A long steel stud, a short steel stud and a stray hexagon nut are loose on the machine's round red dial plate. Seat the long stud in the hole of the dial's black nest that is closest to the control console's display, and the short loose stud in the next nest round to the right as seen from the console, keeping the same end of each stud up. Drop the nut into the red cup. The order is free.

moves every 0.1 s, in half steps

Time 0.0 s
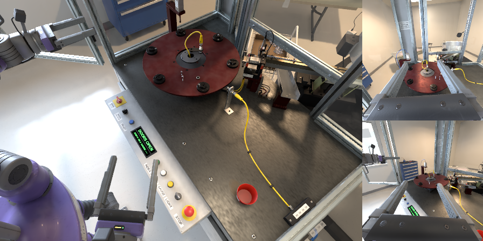C558 R468604292505507600599514494080e364577242 L419593406582507556557498418080e337580271

L500500500500500500494
L511510502499500502500
L530526504497502505487
L549544508495504509500
L566558510493506512493
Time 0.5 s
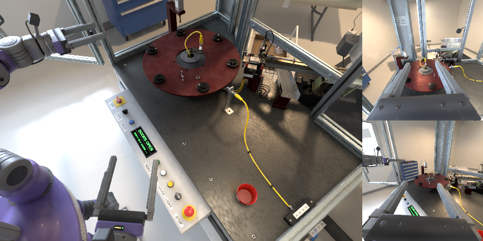C558 R468604292505507600599514494080e364577242 L427600407583512555555499417061e336578276

L575568511492506514500
L577570510494506515494
L577570510494506515500
L577570510492506514494
L577570510492506514500
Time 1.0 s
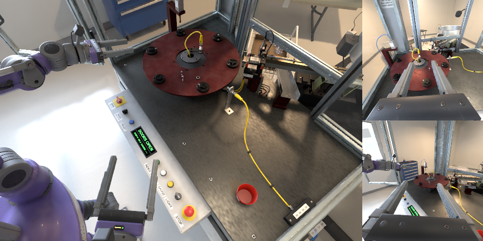C558 R468604292506507600599514494080e364577242 L449619410583526548550500414048e339573295

L575570511492506514493
L575568511493506517500
L576568509493506517493
L577570510492504514500
L577570510492506514494
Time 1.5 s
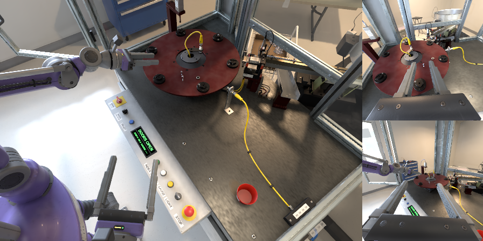C558 R468604292506507600599514494080e364577242 L470638412581540542546500411028e353573314

L576568509492506514500
L575570511492506514500
L570564511494506515500
L562558508495504513500
L548544505495504509500
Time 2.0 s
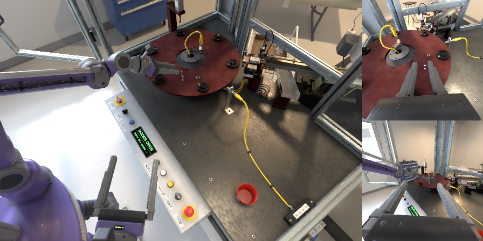C558 R469604292506507600599514494080e364577242 L489656415578552536541500409028e369580329

L533530503496504507500
L520516502
L507506500499500502500
hold
hold
hold
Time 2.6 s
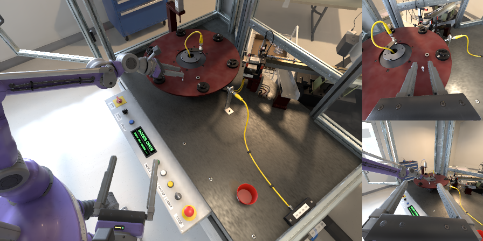C558 R468604292505507600599514494080e364577242 L492659415577555534540500408028e374582332

hold
hold
L507516504500500500494
L512532507500500500490
L516534509
L512528507
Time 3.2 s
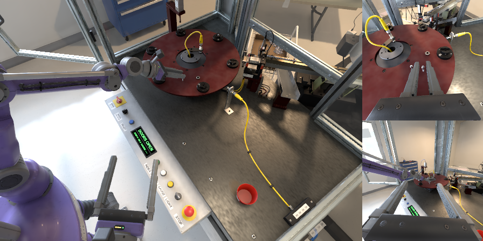C558 R469604292505507600599514494080e364577242 L495665417577555534540500408018e377585335

L507516504
L502506501
hold
L500500500500500500482
hold
hold
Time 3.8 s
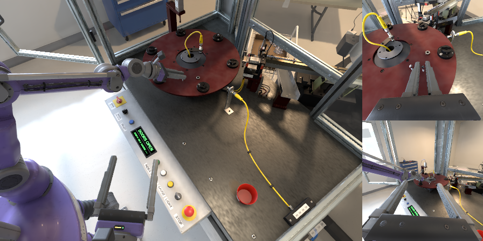C558 R468604292505507600599514494080e364577242 L495666417577555534540500408008e378586336

hold
hold
hold
L490476501500498500500
L476452502500494500500
L446452501500492500500
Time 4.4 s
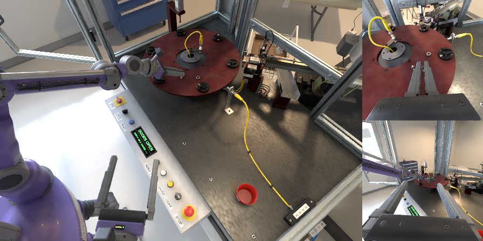C558 R469604292505507600599514494080e364577242 L493661417576555535542500409007e375583334

L420466502500490500500
L409482505500490500500
L412496504500490500500
L431506504
L454510503500496500500
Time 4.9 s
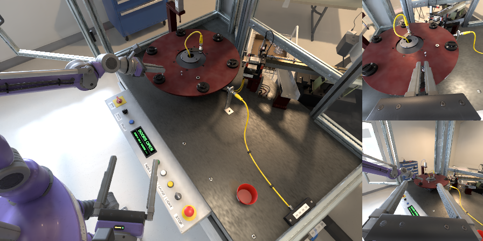C558 R468604292505507600599514494080e364577242 L471657418573554541549500413007e363577325

L477508500
L493504500
hold
hold
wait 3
L498506503
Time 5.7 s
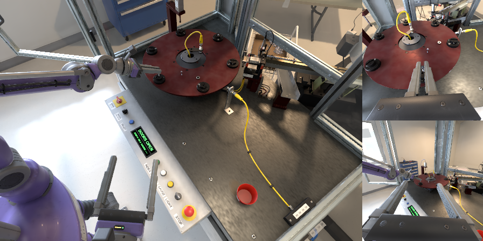C558 R468604292505507600599514494080e364577242 L468658418573555542550500413007e362577325

L496514507497500501500
L496516507
L498512503
L500508500
L500506500
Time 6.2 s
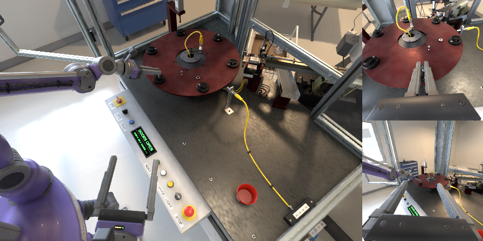C558 R468604292505507600599514494080e364577242 L467661419572555541550499413007e363577327

L500506500
hold
hold
hold
L500506500
L500514500
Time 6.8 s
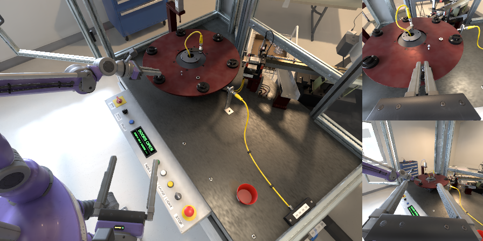C558 R468604292505507600599514494080e364577242 L467663419572555541550499413007e364578327

L500516500
L500514500
L500510500
L500506500500500500516
hold
